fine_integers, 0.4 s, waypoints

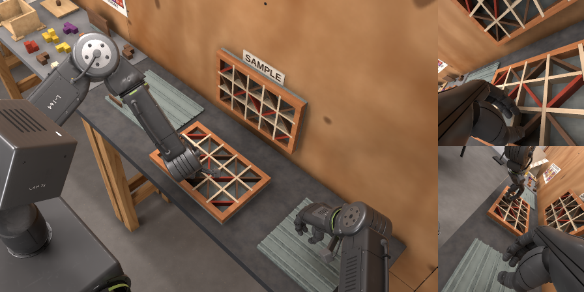R 500 -254 130, 0 0 -100, 17 99 0, 14, tips 13 26 104, 20 53 105, 5 53 105, -9 33 55, -17 33 50. L 477 100 45, 1 4 -100, -73 -68 -3, 18, tips 12 -25 105, 20 -53 105, 5 -58 106, -8 -34 55, -18 -33 48. Base. Camera 41 -435 995, 45 45 -78, 71 -70 0
50008,-25379,12989,-2681,-31266,-50,1392,1305,2619,10442,1953,5260,10499,532,5283,10480,-852,3343,5518,-1742,3277,5004,47678,9983,4466,-28424,12377,189,1766,1241,-2520,10479,2005,-5301,10500,543,-5792,10588,-801,-3409,5544,-1841,-3317,4843,0,0,0

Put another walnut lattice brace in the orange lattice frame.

49980,-25308,13024,-2683,-31272,-33,1422,1311,2598,10446,1906,5237,10495,534,5277,10483,-859,3346,5481,-1774,3279,5030,50289,26267,5938,-26427,16592,136,1584,1244,-2509,10481,2002,-5260,10501,544,-5308,10482,-800,-3406,5515,-1742,-3323,4995,-2,6,-2
